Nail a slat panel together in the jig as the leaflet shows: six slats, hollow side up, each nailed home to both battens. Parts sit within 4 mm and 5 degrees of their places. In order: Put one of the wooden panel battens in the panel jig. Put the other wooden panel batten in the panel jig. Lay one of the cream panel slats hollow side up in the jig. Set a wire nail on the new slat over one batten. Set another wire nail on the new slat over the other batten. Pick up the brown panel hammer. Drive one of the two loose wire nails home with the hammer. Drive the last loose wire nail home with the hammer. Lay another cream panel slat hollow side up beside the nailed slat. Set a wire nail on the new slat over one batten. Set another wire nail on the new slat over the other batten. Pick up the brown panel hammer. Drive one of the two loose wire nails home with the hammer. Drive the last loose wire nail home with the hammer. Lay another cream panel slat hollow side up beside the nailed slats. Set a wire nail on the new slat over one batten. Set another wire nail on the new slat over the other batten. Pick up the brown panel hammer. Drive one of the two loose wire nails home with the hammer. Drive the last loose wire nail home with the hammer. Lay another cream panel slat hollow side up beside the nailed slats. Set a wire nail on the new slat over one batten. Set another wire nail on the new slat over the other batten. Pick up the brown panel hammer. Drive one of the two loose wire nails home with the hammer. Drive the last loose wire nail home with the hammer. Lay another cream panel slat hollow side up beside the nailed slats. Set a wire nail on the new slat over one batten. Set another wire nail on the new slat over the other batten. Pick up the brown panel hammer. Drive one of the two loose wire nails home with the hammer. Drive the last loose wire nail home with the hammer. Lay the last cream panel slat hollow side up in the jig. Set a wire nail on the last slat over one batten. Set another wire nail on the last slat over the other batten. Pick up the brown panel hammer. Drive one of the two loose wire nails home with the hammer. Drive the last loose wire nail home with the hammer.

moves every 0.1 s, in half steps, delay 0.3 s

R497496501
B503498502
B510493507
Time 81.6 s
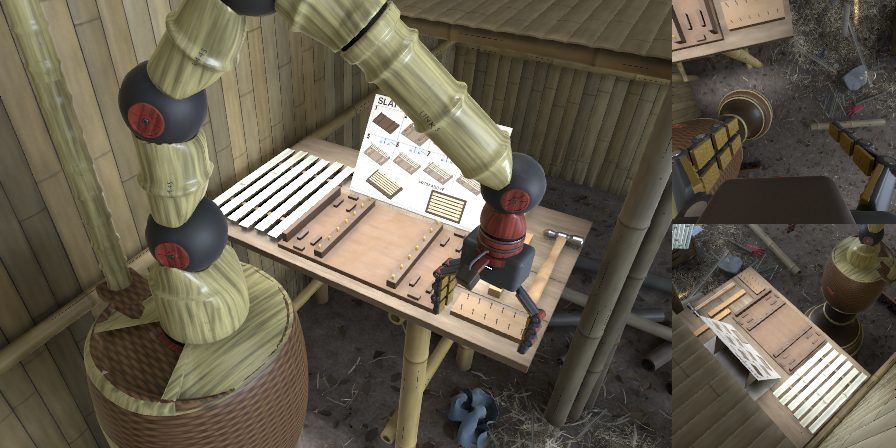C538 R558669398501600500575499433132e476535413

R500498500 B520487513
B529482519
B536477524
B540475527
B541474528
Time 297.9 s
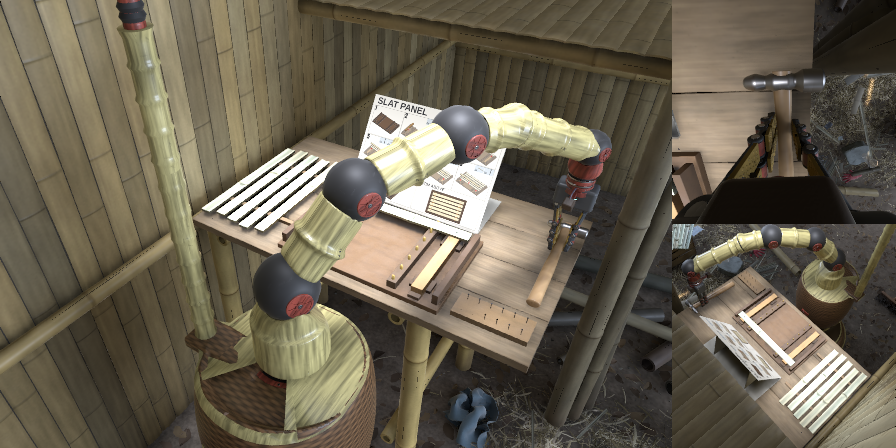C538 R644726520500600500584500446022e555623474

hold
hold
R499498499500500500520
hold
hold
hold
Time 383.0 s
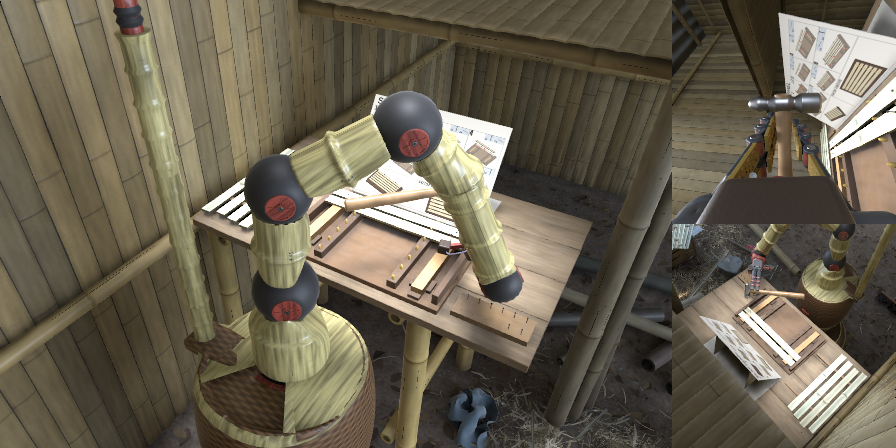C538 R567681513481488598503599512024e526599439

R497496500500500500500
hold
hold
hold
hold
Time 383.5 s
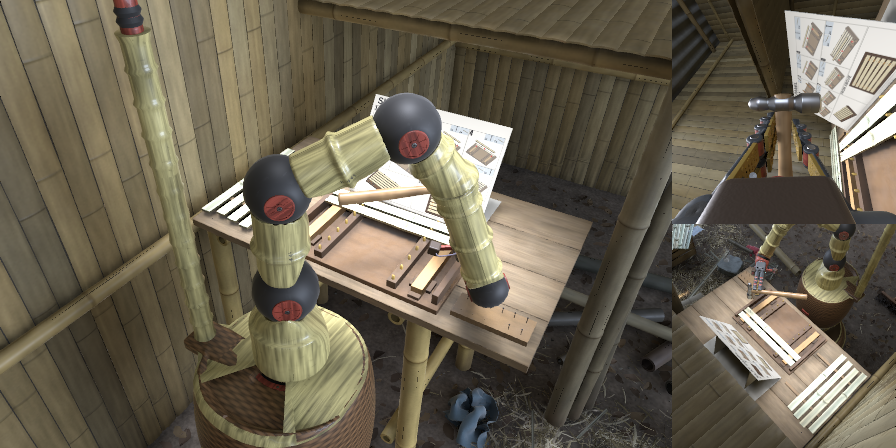C538 R564680513485481597500598520024e526600440

R496494496503500500500
R496516496497500500500
R497628516470502498500
R496708531451502495500
R496552510490500499500
R499358477530500505500
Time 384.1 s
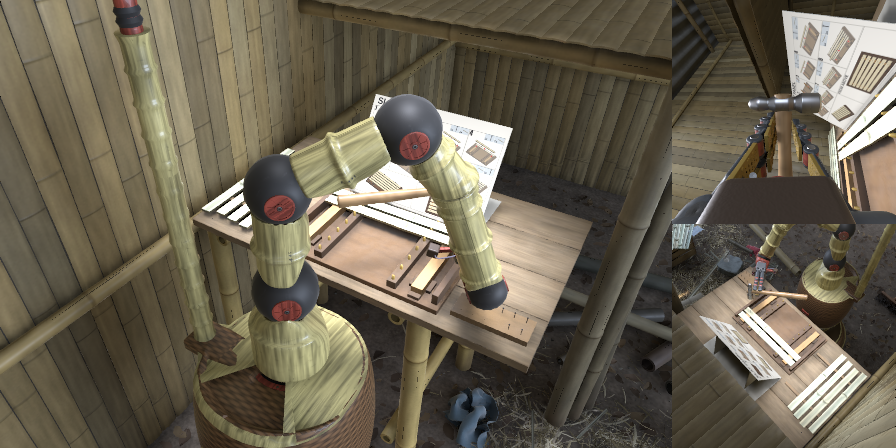C538 R564684513485484597501599517024e526601439

R494444489503500500500
R488628516468500493500
R499546510497500500500
R506366481534500506500
R496448489506500500500
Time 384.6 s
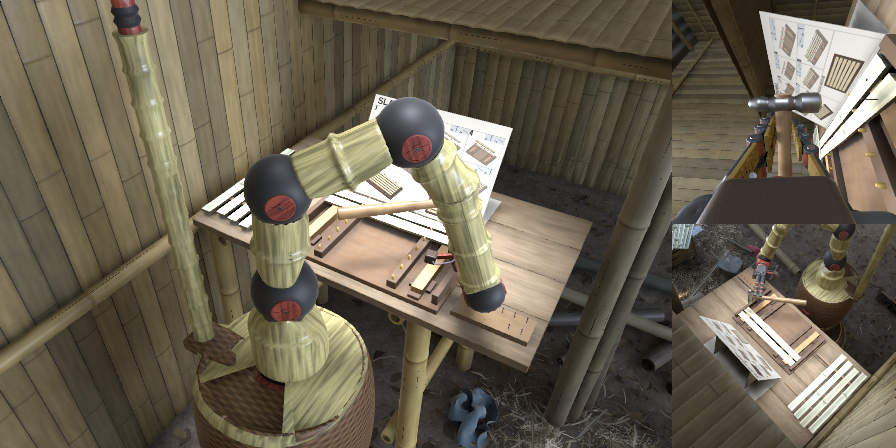C538 R562696514485496599503600505024e528602440

R485628517468500493500
R496544510496500502500
R506342478536500508500
R495314466537498503500
R487412481
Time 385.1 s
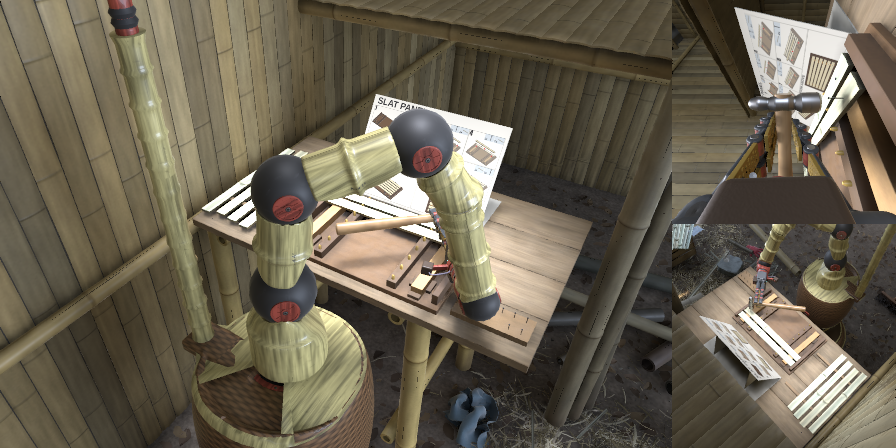C538 R562706516485499599503600501024e533608441

R499486499
hold
Re482510500
hold
Re484504500
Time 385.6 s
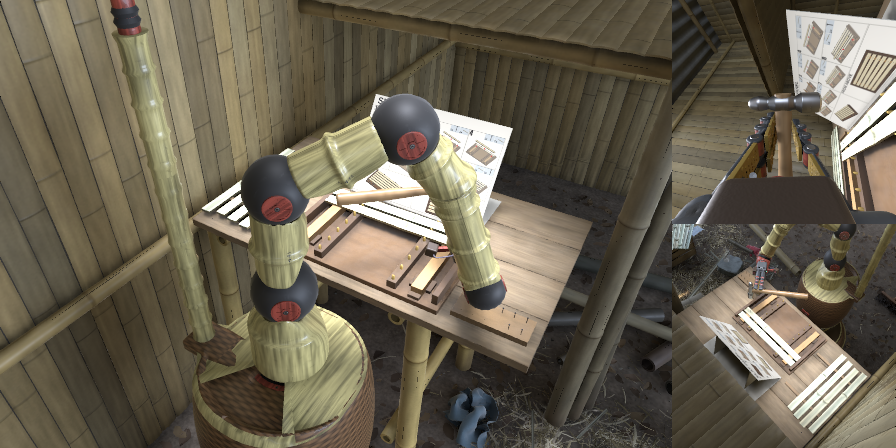C538 R563680512485479597500598521023e526601439

hold
hold
hold
R497498500500500500500
R499522504493500499500
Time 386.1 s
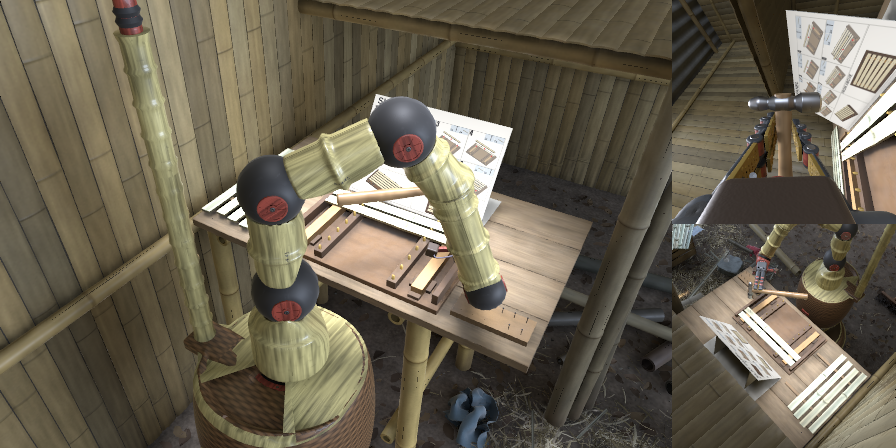C538 R563680512485479597500598521023e524602439

R499632523466500496500
R498710533450502493500
R498552509490502499500
R499358477530500505500
R494448489504500501500
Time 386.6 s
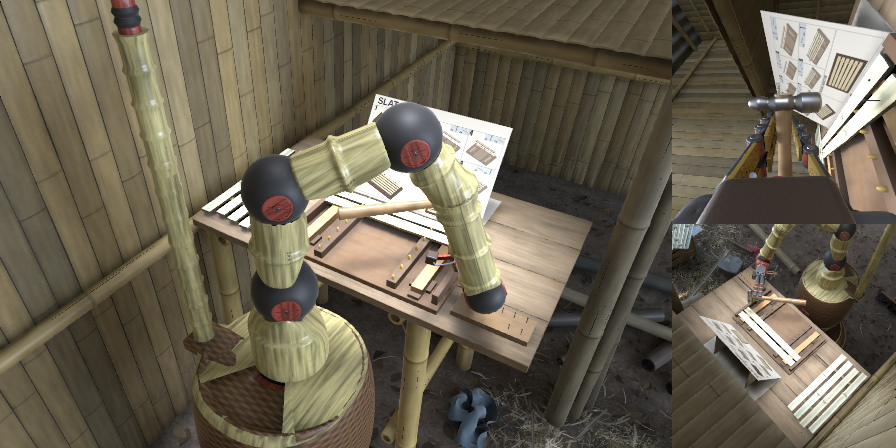C538 R563698515484495599502600506024e527605440

R490630515468500493500
R501548508496500502500
R505364483532500507500
R494448489504500501500
R485626514468498493500
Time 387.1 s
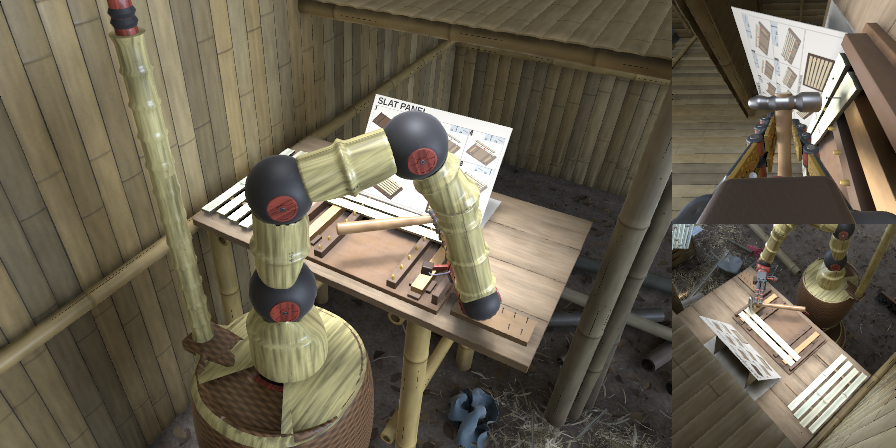C538 R562707516485500599503600500024e531609441

R496546507497500500500
R506364481533500505500
R496448489504500501500
R487628515468498493500
R496544507496500502500
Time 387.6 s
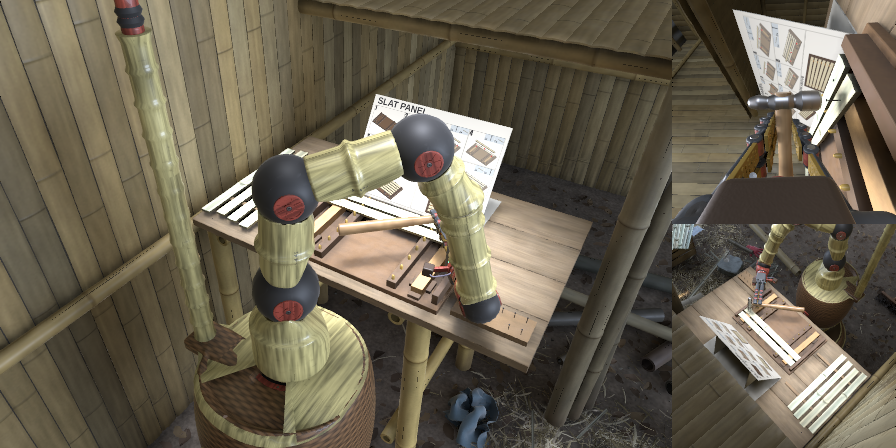C538 R564699515486493599501600507024e532610441

R503364481532500507500
R495448490504500501500
R487628515468500493500
R496544507497500500500
R503364481533500505500
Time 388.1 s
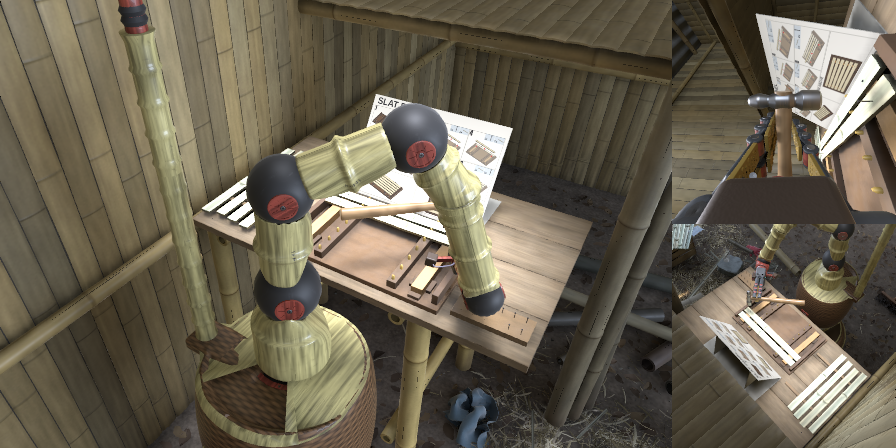C538 R564693514486490598500599510023e528605440

R496450489506500500500
R485628514468498493500
R496544507496500502500e519528509
R506340478539500508500e451456486
R497314468537498506500
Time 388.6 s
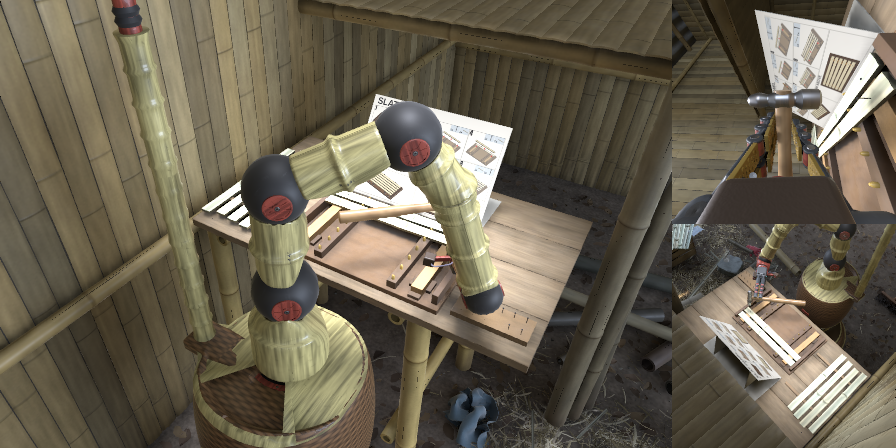C538 R563693514486493599502600507023e527604440

R487414481518498500500
hold
hold
hold
hold
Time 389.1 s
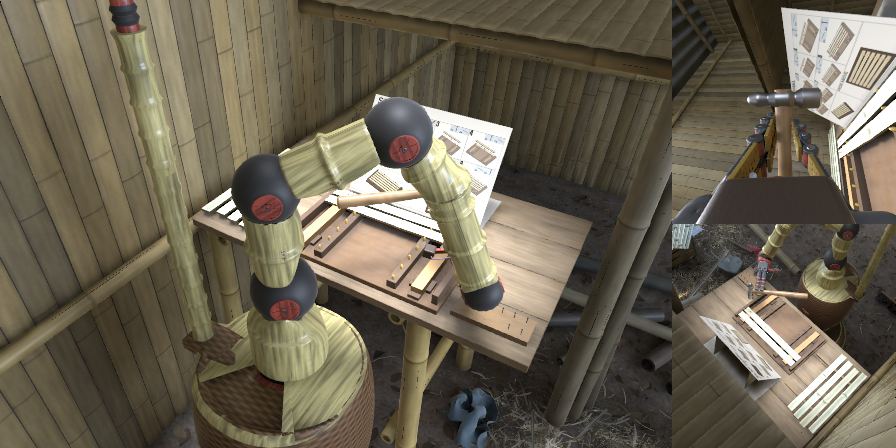C538 R561681512485482597499598519023e523602439

hold
hold
hold
R497496500501500499500
R497494500
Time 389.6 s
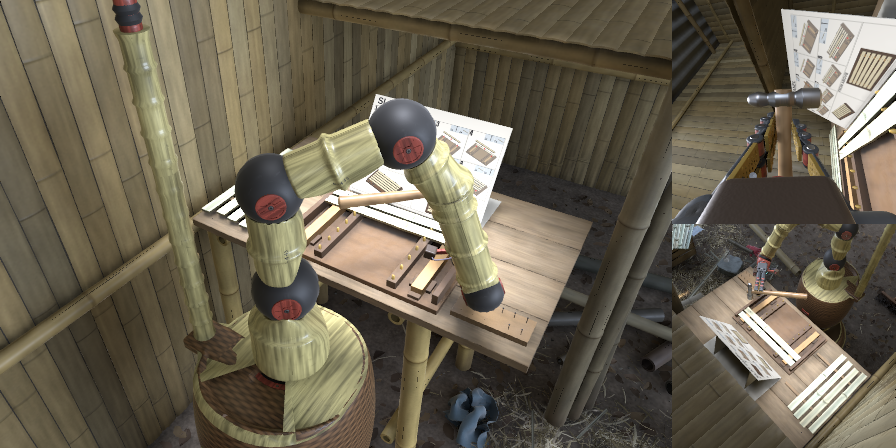C538 R562682512485480597499598520023e524603439

R496494502499500499500
R495494503497500497500
R495568514480500496500
R496696531451502492500
R497652521464502495500
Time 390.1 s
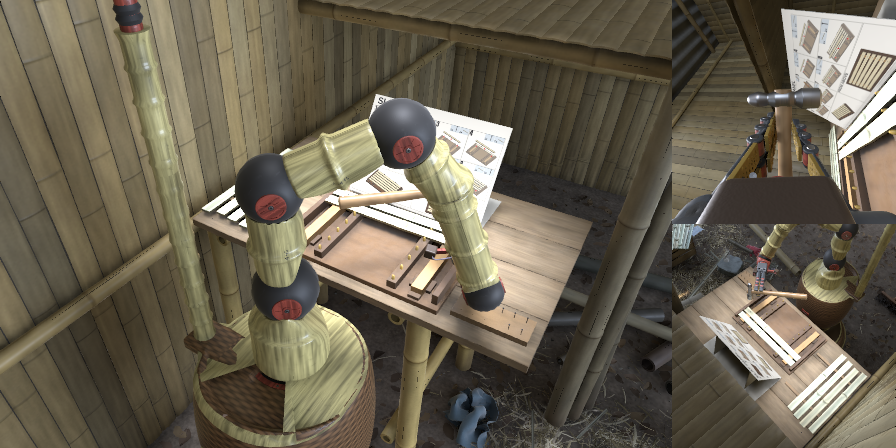C538 R562681512485481597500598519023e524602439

R499426489517500505500
R497374479523500504500
R489562504480500496500
R494616516479500497500
R502428494522500506500
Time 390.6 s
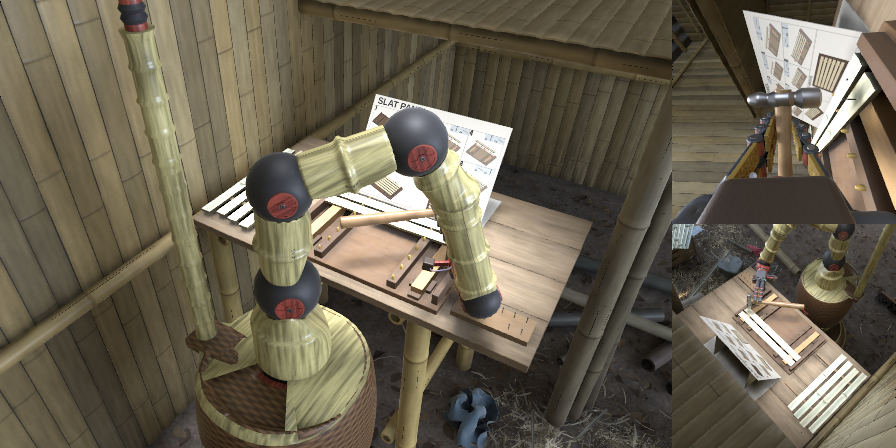C538 R563692515486491599501600509023e528607441

R502376483524500503500
R487562502480500493500
R492616512477500496500
R504430493522500506500
R502378483523500504500
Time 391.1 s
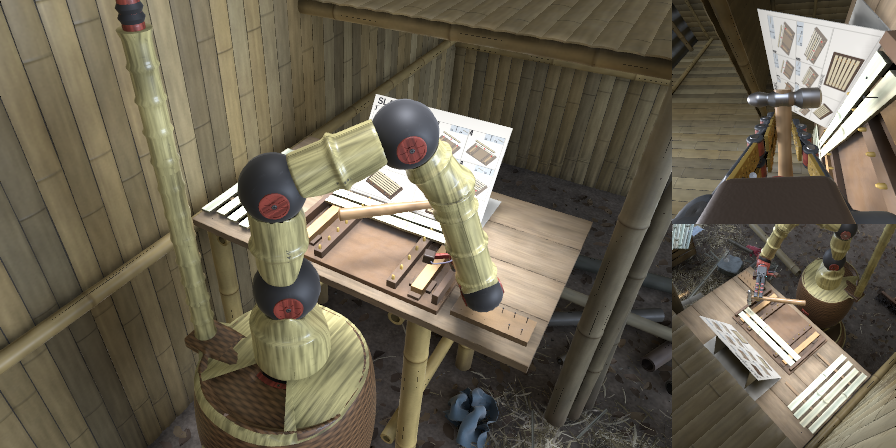C538 R562691514485492599502600508023e525603440

R489564504478498494500
R492616515477500496500
R502430494522500506500
R500380484524500503500
R489564504481500494500
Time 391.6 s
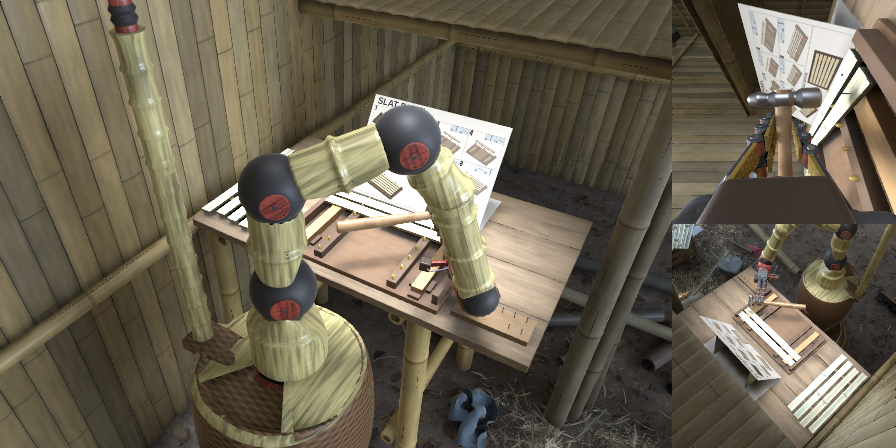C538 R560706515484503599504600498023e527606440

R492618515
R504430493520500504500
R500380482523500504500
R489564504480498496500
R492618515479500497500
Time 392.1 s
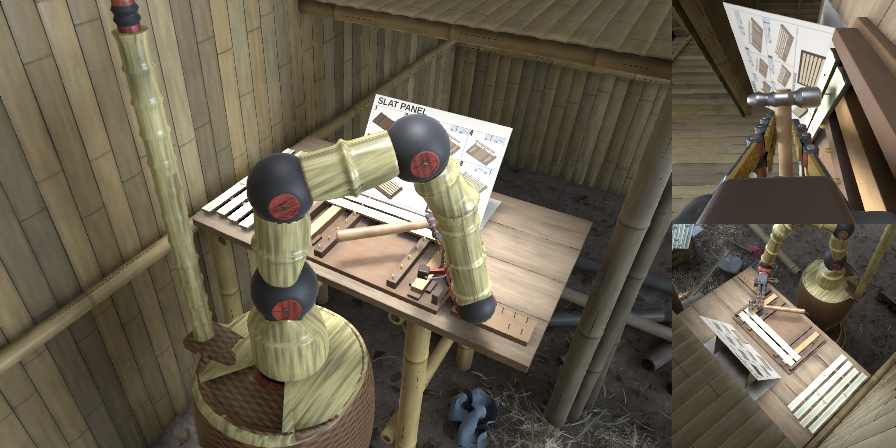C538 R561706516486500599503600501023e531610442

R502430494522500506500
R499382483520500504500
R489564504478498494500
R492616515477500496500
R504430493522500506500
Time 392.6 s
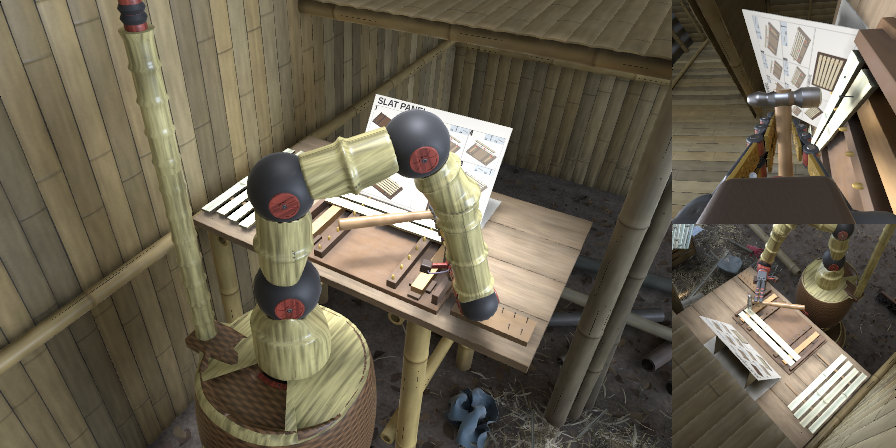C538 R562693515486491599501600510023e529608441

R500382484522500506500
R490566505480500496500
R492616515479500497500
R502430491522500506500
R502384483519500506500
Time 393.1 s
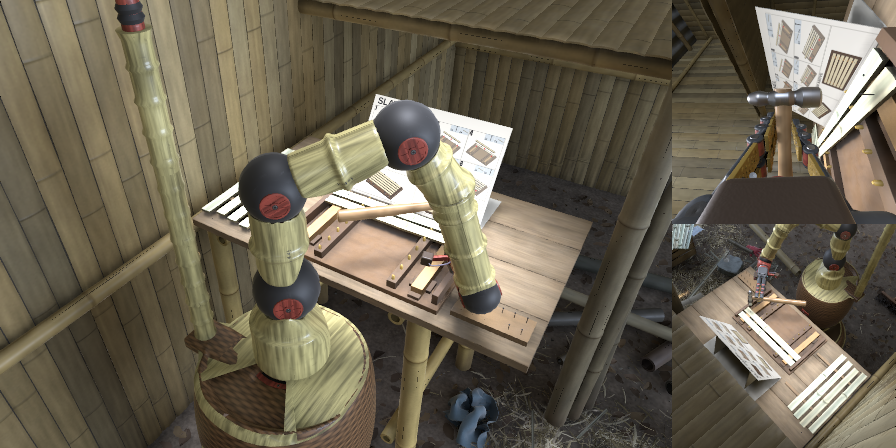C538 R561692514485493599502600508023e525603440

R490564505478498494500
R492616515477500496500
R502430494522500506500
R499386483522500506500
R490566505480500496500
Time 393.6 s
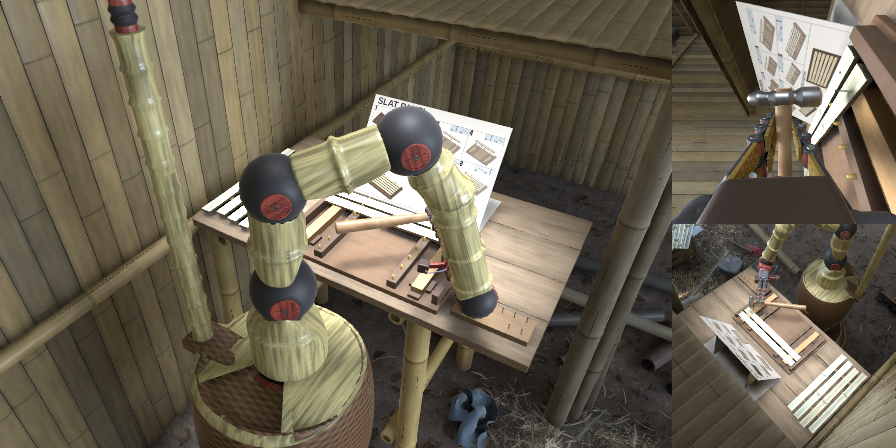C538 R559707515484502599504600498023e528606441

R492616515477500496500
R504428493520500504500
R500312473537500509500
R491362476527498503500
hold
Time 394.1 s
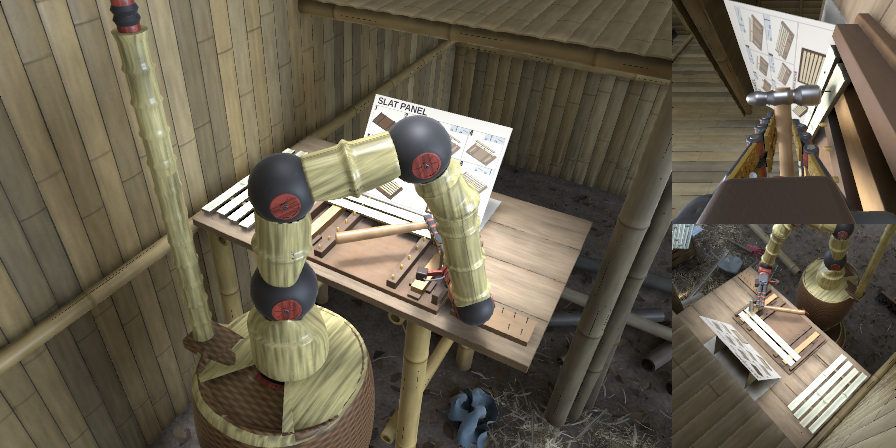C538 R559708516485500599504600501024e532611442

hold
hold
R497492497
hold
hold
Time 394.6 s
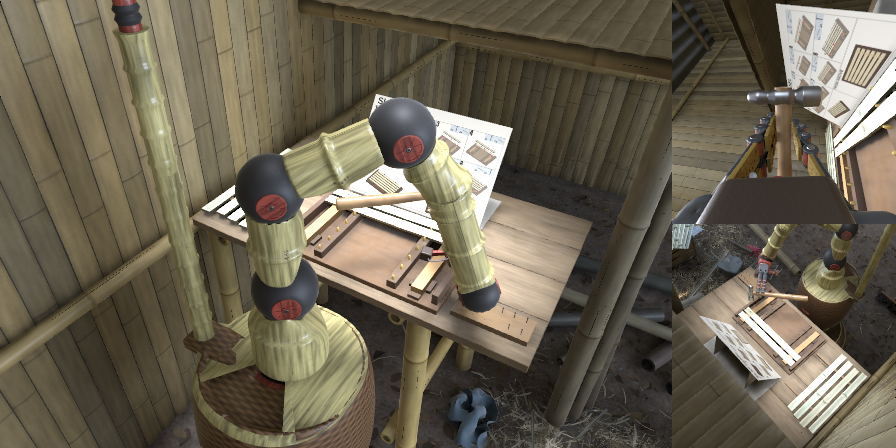C538 R560684513485483597500598517023e524602439

R497496500
hold
hold
R501488501
R505504507494500498500
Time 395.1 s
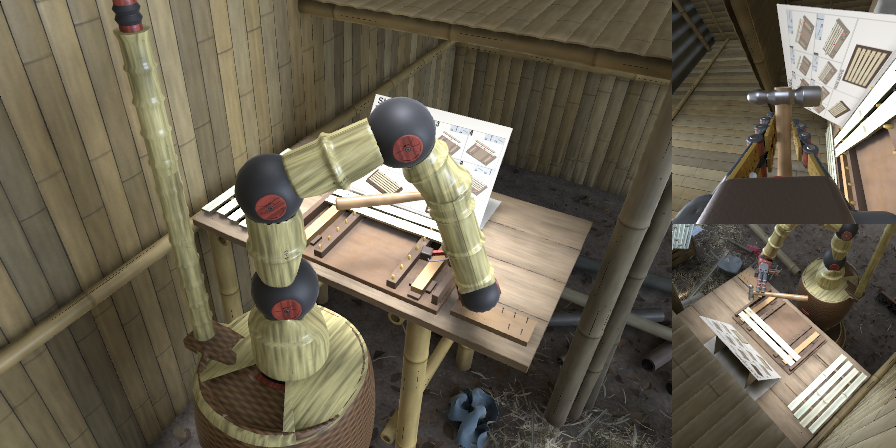C538 R560684512485483597500598517023e524602439

R506620521467502495500
R500706530450502493500
R498552506489502501500
R499358480530500505500
R494448489503500500500
